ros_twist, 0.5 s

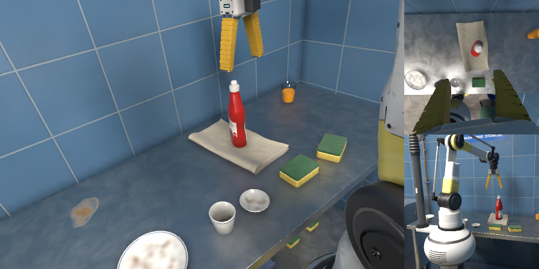R 509 -182 308, 0 0 -100, 17 -98 0, 100. Camera 13 246 532, 73 -41 -55, -56 -82 -14

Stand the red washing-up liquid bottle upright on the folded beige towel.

finished: true
